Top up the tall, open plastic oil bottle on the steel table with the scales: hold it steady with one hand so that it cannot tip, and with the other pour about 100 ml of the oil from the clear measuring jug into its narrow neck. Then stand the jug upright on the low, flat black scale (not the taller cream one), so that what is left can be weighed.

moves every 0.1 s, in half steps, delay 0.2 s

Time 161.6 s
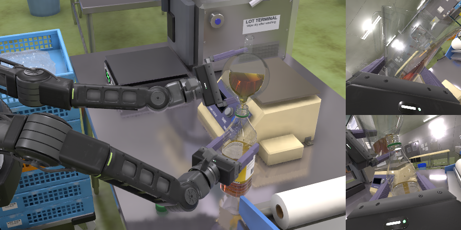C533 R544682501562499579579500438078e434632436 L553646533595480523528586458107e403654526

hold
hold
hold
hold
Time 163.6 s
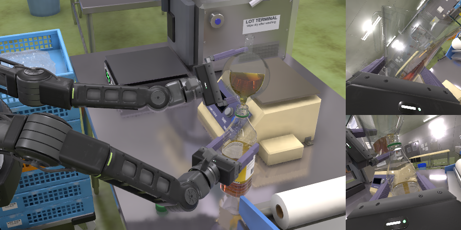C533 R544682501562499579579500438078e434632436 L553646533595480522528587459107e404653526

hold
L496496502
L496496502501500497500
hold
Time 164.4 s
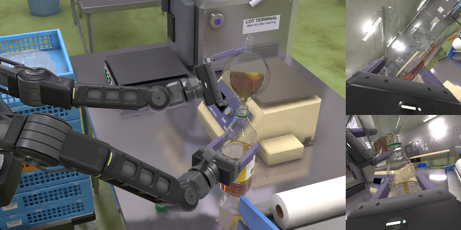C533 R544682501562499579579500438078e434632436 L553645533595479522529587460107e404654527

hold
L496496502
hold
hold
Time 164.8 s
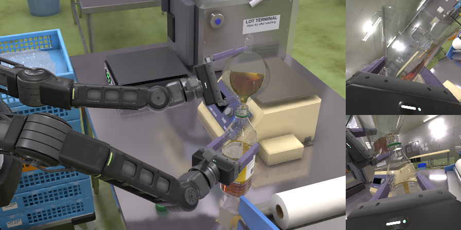C533 R544682501562499579579500438078e434632436 L553645533595479522529587460107e404654527

hold
hold
hold
hold
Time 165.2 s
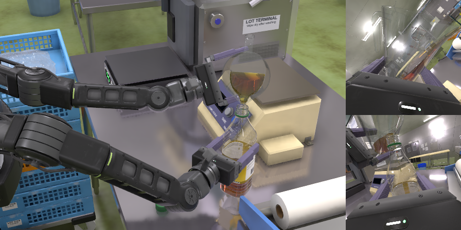C533 R544682501562499579579500438078e434632436 L553645533595479522529587460107e404654527

hold
hold
hold
hold
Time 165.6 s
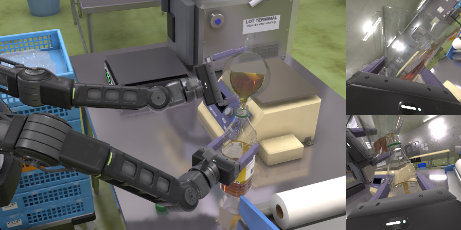C533 R544682501562499579579500438078e434632436 L553645533595479522529587460107e404654527

hold
hold
hold
hold
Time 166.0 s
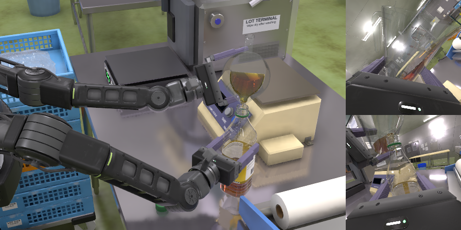C533 R544682501562499579579500438078e434632436 L553645533595479522529587460107e404654527

hold
hold
hold
hold
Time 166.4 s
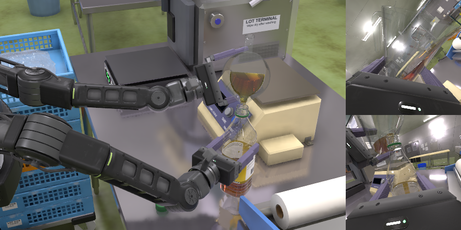C533 R544682501562499579579500438078e434632436 L553645533595479522529587460107e404654527

hold
hold
hold
hold
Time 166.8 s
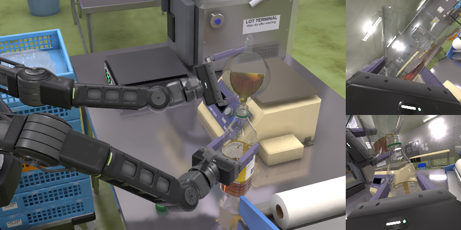C533 R544682501562499579579500438078e434632436 L553645533595479522529587460107e404654527

hold
hold
hold
hold
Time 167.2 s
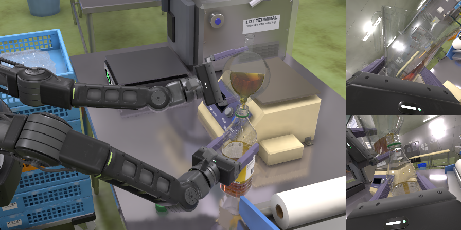C533 R544682501562499579579500438078e434632436 L553645533595479522529587460107e404654527

hold
hold
hold
hold
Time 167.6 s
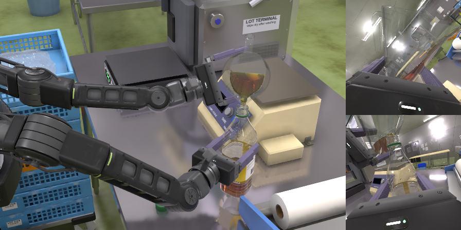C533 R544682501562499579579500438078e434632436 L553645533595479522529587460107e404654527

hold
hold
hold
hold
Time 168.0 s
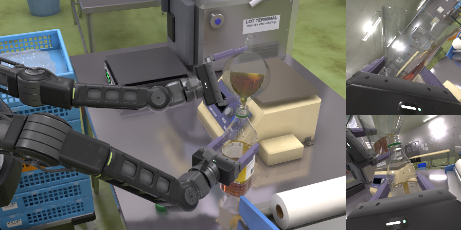C533 R544682501562499579579500438078e434632436 L553645533595479522529587460107e404654527

hold
hold
hold
hold
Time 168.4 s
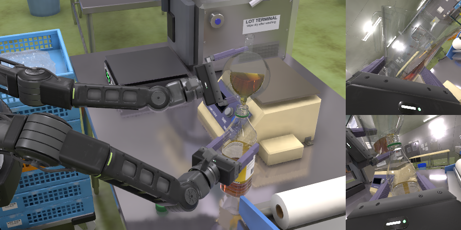C533 R544682501562499579579500438078e434632436 L553645533595479522529587460107e404654527

hold
hold
hold
hold
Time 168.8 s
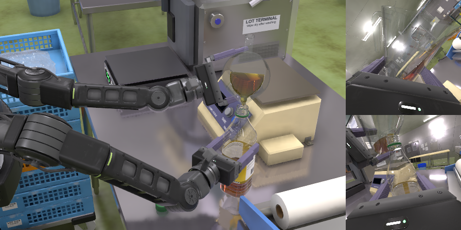C533 R544682501562499579579500438078e434632436 L553645533595479522529587460107e404654527

hold
hold
hold
hold
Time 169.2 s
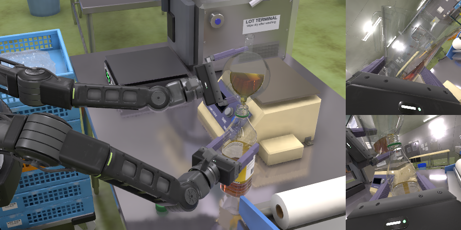C533 R544682501562499579579500438078e434632436 L553645533595479522529587460107e404654527

hold
hold
hold
hold
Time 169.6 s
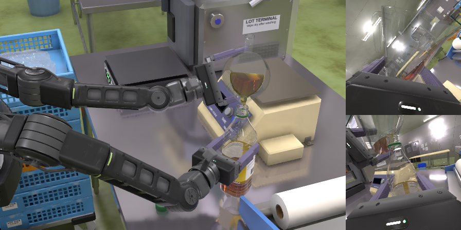C533 R544682501562499579579500438078e434632436 L553645533595479522529587460107e404654527

hold
hold
hold
L494496502500500500500
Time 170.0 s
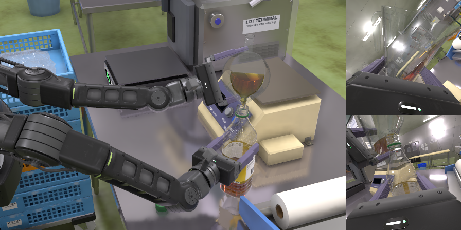C533 R544682501562499579579500438078e434632436 L553645533595479522529587460107e404654527

hold
hold
L496494502
L496494502502500499500
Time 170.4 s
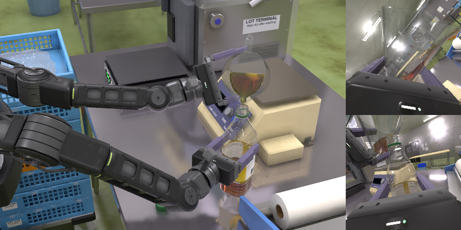C533 R544682501562499579579500438078e434632436 L553645533595479522528587460107e404654527

hold
L494498502
L494496500
hold
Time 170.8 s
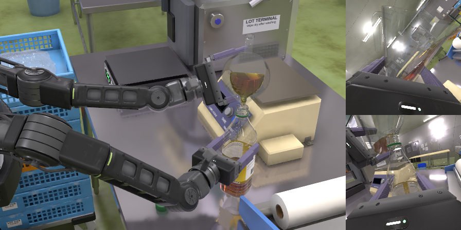C533 R544682501562499579579500438078e434632436 L553645533595479522529588461107e404654527

hold
hold
hold
L496494502
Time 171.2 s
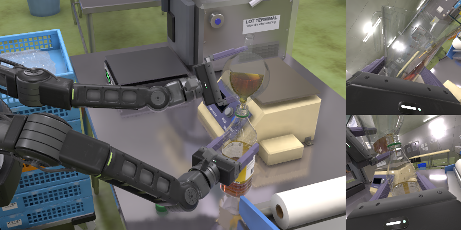C533 R544682501562499579579500438078e434632436 L553645533595479522529588461107e404654526

hold
L494496502502500499500
hold
L496496502
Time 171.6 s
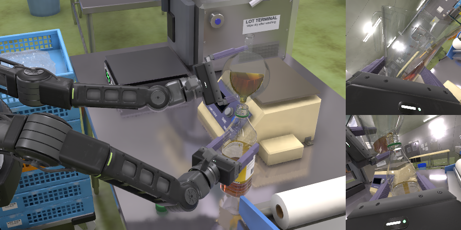C533 R544682501562499579579500438078e434632436 L553645533595479522529588462107e404653526

hold
hold
hold
hold
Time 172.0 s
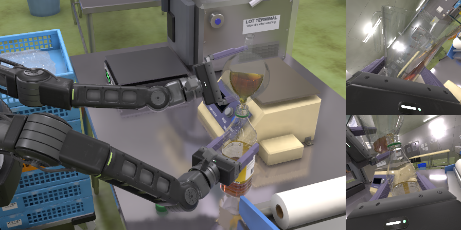C533 R544682501562499579579500438078e434632436 L553645533595478522529588462107e404654526

hold
hold
hold
hold
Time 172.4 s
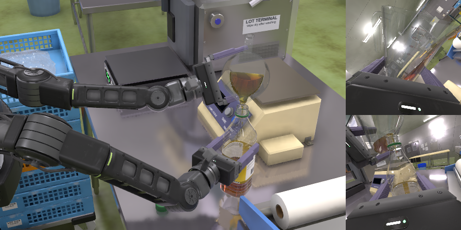C533 R544682501562499579579500438078e434632436 L553645533595478522529588462107e404654526

hold
hold
hold
hold
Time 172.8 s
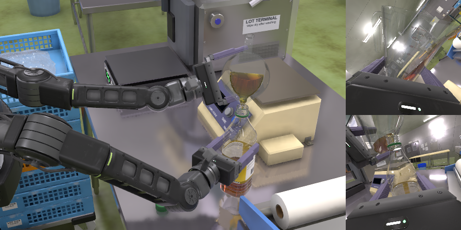C533 R544682501562499579579500438078e434632436 L553645533595478522529588462107e404654526

hold
hold
hold
hold
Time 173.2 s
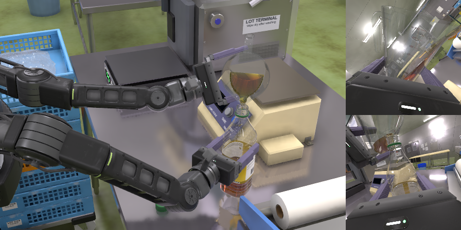C533 R544682501562499579579500438078e434632436 L553645533595478522529588462107e404654526

hold
hold
hold
hold
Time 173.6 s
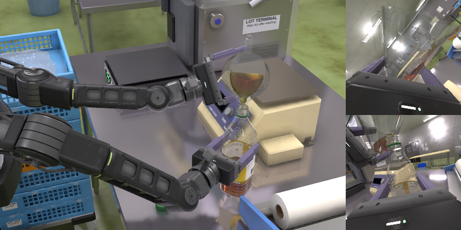C533 R544682501562499579579500438078e434632436 L553645533595478522529588462107e404654526

hold
hold
hold
hold
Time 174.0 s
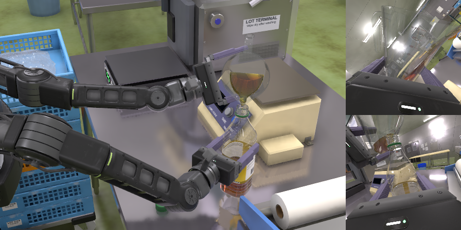C533 R544682501562499579579500438078e434632436 L553645533595478522529588462107e404654526

hold
hold
hold
hold
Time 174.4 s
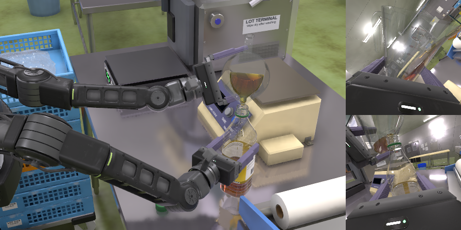C533 R544682501562499579579500438078e434632436 L553645533595478522529588462107e404654526

hold
hold
hold
hold
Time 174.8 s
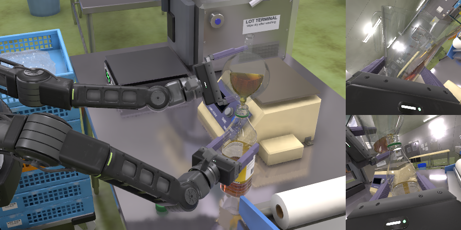C533 R544682501562499579579500438078e434632436 L553645533595478522529588462107e404654526

hold
hold
L496498502497500499500
L496500502496500500500
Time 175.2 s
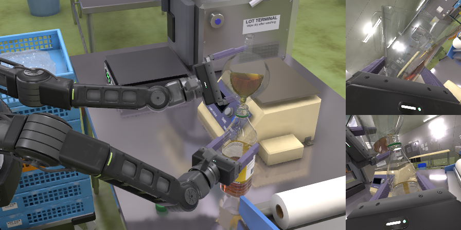C533 R544682501562499579579500438078e434632436 L553645533595478522529588462107e404654526

L495502504494500500500
L495504504494500502500
L496504502494500502500
L496504500492500501500
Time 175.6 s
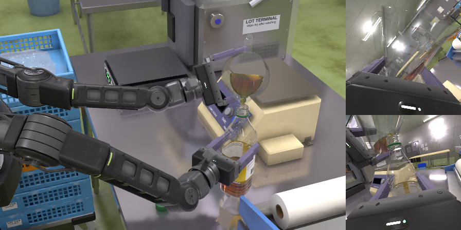C533 R544682501562499579579500438078e434632436 L553645533595479522529587460107e404653526

L496504502492500501500
L496504502494500500500
L495504504492500501500
L495506504492500501500
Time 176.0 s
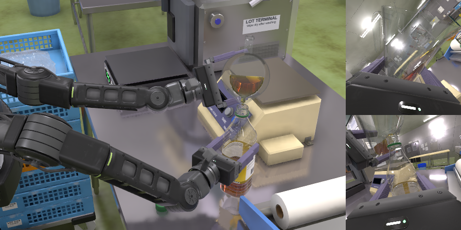C533 R544682501562499579579500438078e434632436 L553647532596482523527585456107e404653526

L496504502492500501500
L496504502492500501500
L497504503494500500500
L497506503494502500500
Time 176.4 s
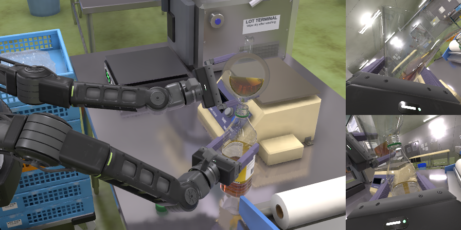C533 R544682501562499579579500438078e434632436 L553649533596484524526583450107e404652526

L496506502492500501500
L494504500494500500500
L494502502496500500500
L496502502496500502500
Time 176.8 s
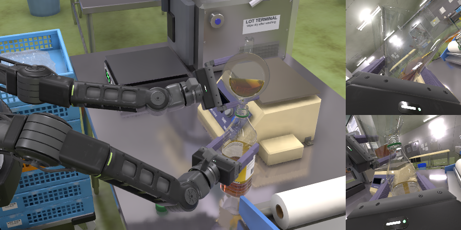C533 R544682501562500579579500438078e434632436 L553651533596486525526580446107e404652527

hold
hold
hold
hold
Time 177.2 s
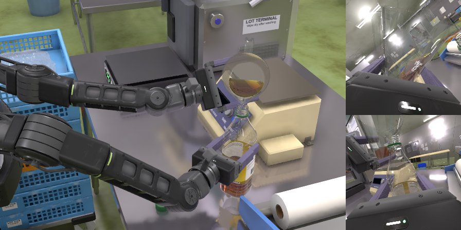C533 R544682501562500579579500438078e434632436 L553652533596487525525580445107e404651526

hold
hold
hold
hold
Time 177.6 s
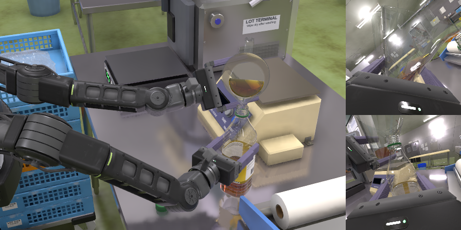C533 R544682501562499579579500438078e434632436 L553652533596487525525580445107e404651526

L495498504497500499500
hold
L496496506496500500500
L495496509492500501500
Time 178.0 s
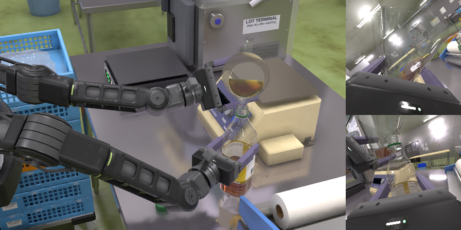C533 R544682501562499579579500438078e434632436 L553652533596487525525579444107e404652526

L493494514488500503500
L490494519482500503500
L487494527478500505500
L483496533476500505500
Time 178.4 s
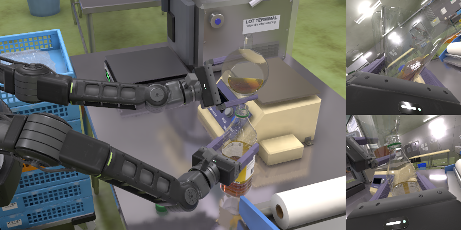C533 R544682501562499579579500438078e434632436 L552651535596491526524575439107e403650525

L480496541472500505500
L476496547470498506500
L471498551472498505500
L467498557472500505500
